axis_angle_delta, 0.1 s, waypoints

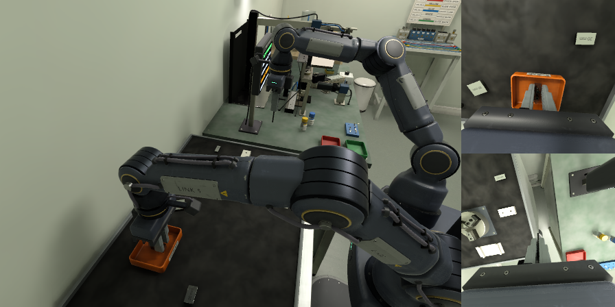R 551 -132 1126, 0 0 -100, 16 -99 0, 4. L 574 411 994, 0 0 -100, -29 96 0, 14. Base. Camera 260 633 1530, 41 -68 -60, -85 -53 3

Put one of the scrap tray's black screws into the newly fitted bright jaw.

right position: 0.0 0.0 0.0; rotation: 0.37 -0.92 0.10 0.4; gripper: 0.0
left position: 0.0 -0.1 0.1; rotation: 0.54 -0.84 -0.05 0.1; gripper: 0.0
base: 0.0 0.0 0.0
